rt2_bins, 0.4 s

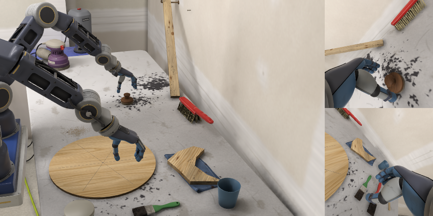R 631 -300 933, 0 0 -100, 100 0 0, 44, tips 12 11 105, 18 67 105, 3 68 105, -11 68 102. L 750 423 816, 2 1 -100, -94 -34 -2, 76, tips 13 5 104, 18 -83 105, 3 -84 105, -11 -84 102. Camera 472 -1308 1630, 22 86 -46, 97 -24 2

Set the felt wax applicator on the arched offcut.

0 128 128 128 128 128 128 116 128 128 128 128 128 128 128 128 128 128 128 128 128 128 112 128 128 128 97 128 118 128 128 139 128 128 139 128 128 139 128
